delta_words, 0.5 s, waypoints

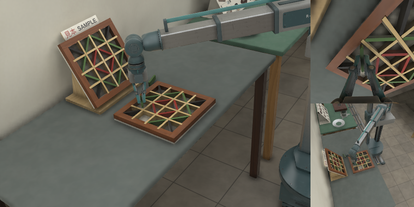R -135 856 1318, 1 100 -9, 99 0 14, 7. Camera 910, -5 56 83, 100 9 0

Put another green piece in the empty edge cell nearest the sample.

R down 16 tipaway 5 tipleft 1 close 7
